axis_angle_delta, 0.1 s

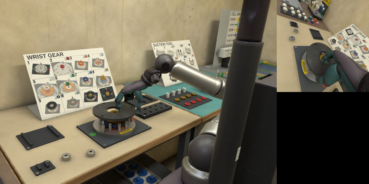R 417 18 939, 4 7 -100, 74 67 8, 51, tips 17 13 125, 24 79 126, 6 79 126, -10 43 56, -22 42 51. Base. Camera -242 604 1338, 68 -65 -34, -68 -73 5

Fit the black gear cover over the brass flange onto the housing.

position: 0.0 -0.1 0.1; rotation: 0.05 -0.51 0.86 0.9; gripper: 3.6; thumb: 0.4 4.1 -1.2; index: -0.1 -2.0 -0.4; middle: -0.1 -2.1 -0.6; ring: 0.0 0.0 0.0; little: 0.0 0.0 0.0
base: 0.0 0.0 0.0
